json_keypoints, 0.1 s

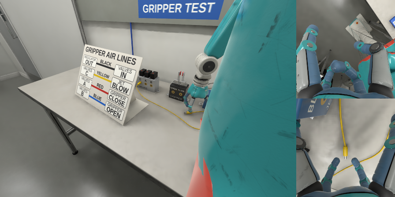R 182 -567 41, 0 1 -100, 15 99 0, 109, tips 0 -95 109, 95 0 109, 0 28 123, -28 0 123. L 415 47 605, 0 0 -100, 0 -100 0, 50, tips 0 32 123, 73 0 123, 0 -32 123, 17 0 79. Base. Head -57 35. Camera 123 -74 410, 44 -69 -58, -84 -54 0
{"right": {"points": [182.3, -567.6, 161.1, 172.2, -630.8, 40.8, 191.7, -503.0, 41.4], "thumb": [0.0, -94.7, 108.7], "index": [95.0, 0.0, 109.1], "middle": [0.0, 28.0, 122.8], "ring": [-27.8, 0.0, 123.4]}, "left": {"points": [415.0, 46.7, 725.2, 414.7, 11.8, 605.2, 414.9, 81.7, 605.2], "thumb": [0.0, 31.6, 123.1], "index": [72.8, 0.0, 123.1], "middle": [0.0, -31.6, 123.3], "ring": [17.1, 0.0, 79.4]}, "base": [0.0, 0.0, 0.000], "head": [-0.999, 0.618]}

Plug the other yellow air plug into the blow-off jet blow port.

{"right": {"points": [182.5, -567.9, 160.0, 172.4, -631.5, 39.8, 192.0, -503.4, 40.2], "thumb": [0.0, -95.5, 108.1], "index": [95.0, 0.0, 109.7], "middle": [0.0, 28.1, 122.8], "ring": [-28.1, 0.0, 123.5]}, "left": {"points": [415.1, 46.9, 725.2, 414.8, 12.2, 605.2, 414.9, 81.6, 605.2], "thumb": [0.0, 31.8, 123.0], "middle": [0.0, -31.3, 123.3], "ring": [17.0, 0.0, 79.4]}}
